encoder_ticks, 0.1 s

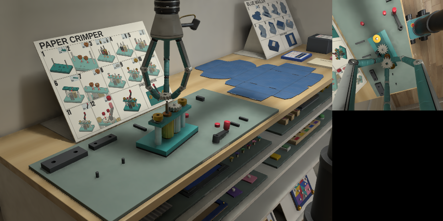R joints 79 19 -97 115 75 -84 -36, 442 70 154, 0 2 -100, -68 73 1, 30, tips 0 -21 198, 17 8 198, -22 10 199. Torso joints 502. Base. Camera -152 692 485, 63 -66 -40, -72 -69 -1
2947,2264,940,3357,2906,1097,1641,30,0,-21,198,17,8,198,-22,10,199,502,0,0,2048

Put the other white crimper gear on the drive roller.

2941,2270,935,3363,2898,1100,1653,15,0,-15,196,8,3,195,-10,1,195,502,0,0,2048
